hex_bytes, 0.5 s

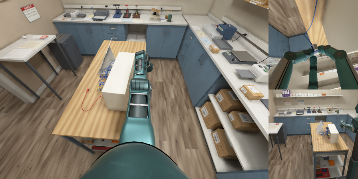R 85 553 704, -3 67 75, -71 -54 45, 12, tips 0 -7 151, 17 10 155, -14 8 153. Base. Head 0 50. Camera 768, 0 77 64, 100 0 0

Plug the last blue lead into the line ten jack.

6E991769E800800800FFF800800800800800800800800800800800800800800
